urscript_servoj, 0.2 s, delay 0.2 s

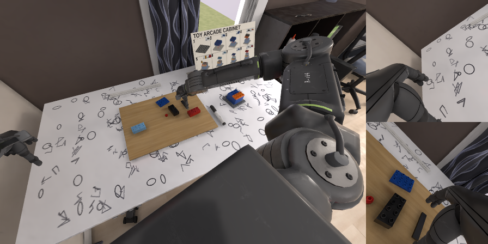R joints 98 66 -122 114 43 -51 77, 514 -303 788, 0 0 -100, 99 -13 0, 81, tips 12 -7 104, 20 87 105, 5 87 105, -8 34 56, -18 33 50. L joints 114 63 -117 127 58 -70 81, 490 241 903, 0 0 -100, -99 -17 0, 81, tips 12 8 104, 20 -86 105, 5 -87 105, -9 -34 55, -18 -33 50. Torso joints 621. Base. Head -33 55. Camera 114 -40 1280, 48 -32 -82, -55 -84 0
servoj([1.7140, 1.1564, -2.1302, 1.9906, 0.7459, -0.8887, 1.3464]) # right
rq_move(0) # right
set_thumb([0.012, -0.007, 0.104]) # right
set_index([0.020, 0.087, 0.105]) # right
set_middle([0.005, 0.087, 0.105]) # right
set_ring([-0.008, 0.034, 0.056]) # right
set_little([-0.018, 0.033, 0.050]) # right
servoj([1.9837, 1.0971, -2.0473, 2.2081, 1.0058, -1.2161, 1.4122]) # left
rq_move(0) # left
set_thumb([0.012, 0.008, 0.104]) # left
set_index([0.020, -0.086, 0.105]) # left
set_middle([0.005, -0.087, 0.105]) # left
set_ring([-0.009, -0.034, 0.055]) # left
set_little([-0.018, -0.033, 0.050]) # left
set_torso([0.621])
set_base([0.000, 0.000, 0.0000])
set_head([-0.5798, 0.9528])

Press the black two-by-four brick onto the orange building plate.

servoj([1.6160, 1.0127, -2.0985, 1.9091, 0.6981, -0.8113, 1.3548]) # right
set_thumb([0.012, -0.008, 0.104]) # right
set_little([-0.017, 0.033, 0.050]) # right
servoj([1.9838, 1.0973, -2.0472, 2.2090, 1.0063, -1.2164, 1.4127]) # left
set_thumb([0.013, 0.008, 0.104]) # left
set_index([0.020, -0.085, 0.105]) # left
